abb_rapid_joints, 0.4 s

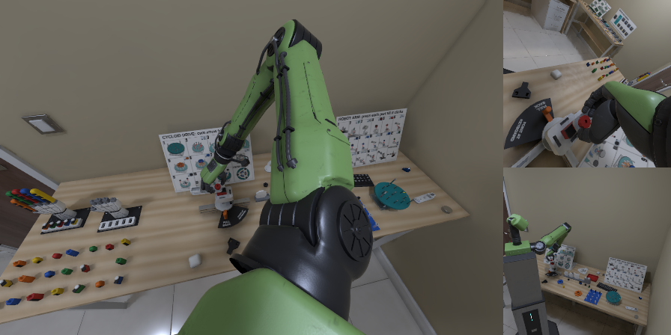R joints -52 123 112 11 64, 408 -310 194, 5 -12 -99, 41 91 -9, 31, tips 14 24 124, 24 69 125, 6 70 126, -10 40 65. Torso joints 806. Base. Head -58 50. Camera 92 -65 757, 34 -54 -77, -85 -53 0
MoveAbsJ [-51.9,123.0,112.1,10.6,64.1], vmax, fine, tool0;
g_MoveTo 31.2;
Set_thumb [14.5,23.6,124.2];
Set_index [24.1,69.2,125.2];
Set_middle [6.4,70.4,125.8];
Set_ring [-9.7,39.8,65.5];
Set_torso [806.3];
Set_base [0.0,0.0,0.0];
Set_head [-57.9,50.0];

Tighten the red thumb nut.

MoveAbsJ [-52.0,123.0,112.0,10.8,64.2], vmax, fine, tool0;
g_MoveTo 25.4;
Set_thumb [15.4,27.6,124.2];
Set_index [24.1,65.2,125.2];
Set_middle [6.4,65.4,124.8];
Set_ring [-9.7,39.8,65.6];
